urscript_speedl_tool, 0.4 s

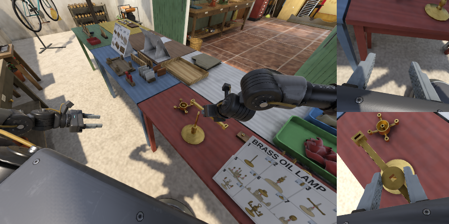R 187 439 387, -11 78 61, 99 4 12, 35. L -369 528 398, 72 57 40, 49 0 -87, 56. Base. Camera 707, 0 75 66, 100 0 0

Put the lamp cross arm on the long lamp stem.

speedl(in_tool([-0.016, -0.033, 0.020, -0.03, 0.05, -0.07]), a=5) # right
rq_move(254) # right
speedl(in_tool([0.000, 0.000, 0.000, 0.00, 0.00, 0.00]), a=5) # left
rq_move(126) # left
set_base([0.000, 0.000, 0.000])
